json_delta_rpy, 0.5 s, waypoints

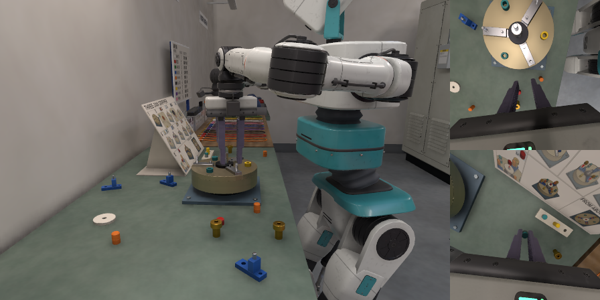R 358 -361 919, 0 0 -100, 19 -98 0, 15. L 386 91 965, 1 -1 -100, -100 0 -1, 34. Base. Camera 509 881 1192, -13 -96 -24, -99 14 -1

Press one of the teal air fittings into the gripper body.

{"right": {"position": {"x": 6.3, "y": 113.9, "z": 24.9}, "rotation": {"roll": 0.1, "pitch": 0.5, "yaw": 14.7}, "grip": 0.00}, "left": {"position": {"x": -0.2, "y": 121.9, "z": -29.6}, "rotation": {"roll": 0.6, "pitch": 0.4, "yaw": 46.4}}}
